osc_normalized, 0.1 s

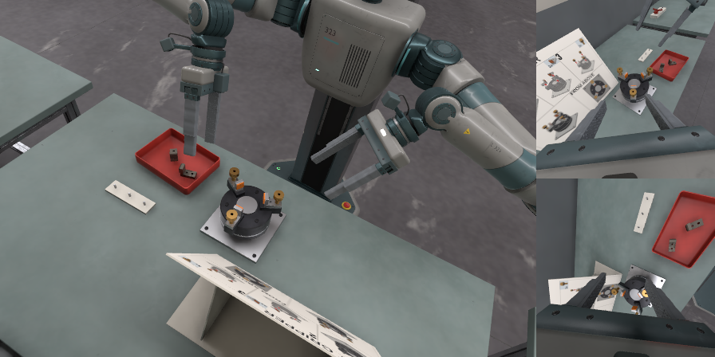R 641 -119 239, 41 20 -89, -89 -16 -44, 90. L 547 149 235, 50 -52 -69, -72 -70 1, 90. Base. Camera 1063 237 805, -58 -25 -77, -52 84 12

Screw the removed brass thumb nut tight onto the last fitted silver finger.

[0.039, -0.055, 0.034, 0.035, -0.100, 0.018, -0.41, 0.000, -0.002, 0.000, 0.000, 0.000, 0.000, -0.41, 0.000, 0.000, 0.000]
